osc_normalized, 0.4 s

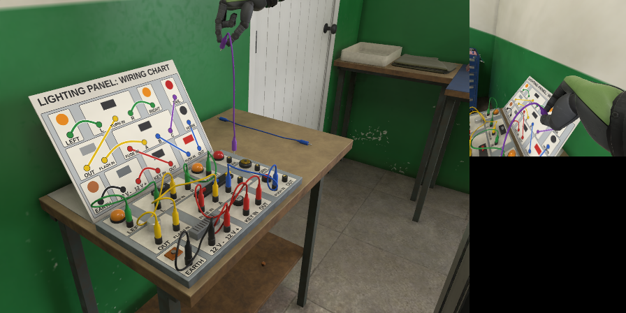R 495 -381 1172, 34 31 -89, 94 -1 35, 1, tips 16 35 124, 16 58 125, 6 46 62, -10 44 55. Camera 473 528 1332, 0 -88 -47, -100 0 1

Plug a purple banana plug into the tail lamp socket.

[-0.148, -0.127, -0.047, 0.290, 0.143, 0.157, 1.00, 0.001, 0.006, -0.003, 0.004, -0.006, -0.005, 0.000, 0.000, 0.000, 0.000, 0.000, 0.000]
